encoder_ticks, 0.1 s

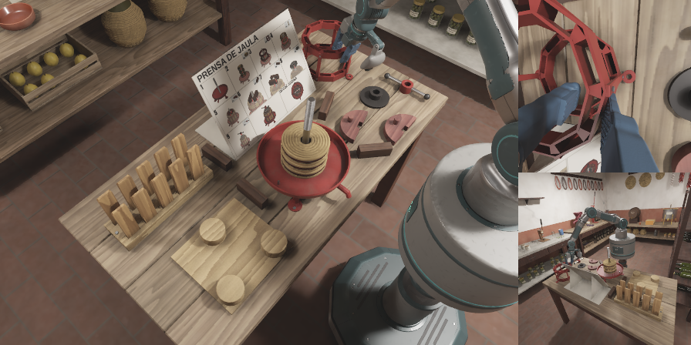R joints 34 60 82 9 22 -112, 623 -378 98, 26 -10 -96, -90 34 -28, 34. Torso joints 255. Base. Camera 171 669 1029, 35 -43 -83, -79 -62 -1
2433,2730,2982,2156,2303,778,34,255,0,0,2048

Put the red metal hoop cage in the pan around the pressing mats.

2433,2730,2982,2156,2303,778,1,255,0,0,2048
